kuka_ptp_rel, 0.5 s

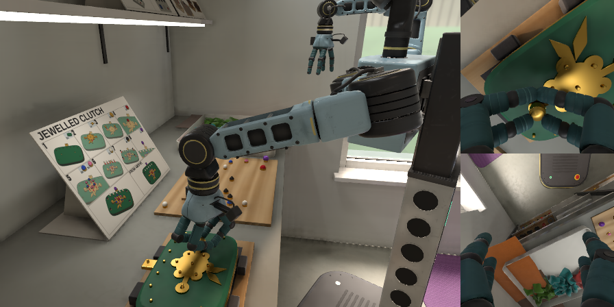R joints -1 140 24 114 -36 85 123, 365 -248 327, 0 0 -100, 0 100 0, 112, tips 19 -66 131, 19 66 131, -19 66 131, -19 -66 131. L joints 72 124 -91 104 -84 72 64, 208 609 60, 0 0 -100, 9 100 0, 0, tips 19 6 109, 19 -7 108, -19 -12 108, -19 13 108. Torso joints 624. Base. Camera -167 1001 476, 58 -73 -36, -78 -62 0

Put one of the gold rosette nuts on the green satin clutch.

L: PTP_REL {A1 0.02, A2 -0.32, A3 0.02, A4 -0.64, A5 0.21, A6 0.07, A7 -5.55}
L: GRIP(0.2)
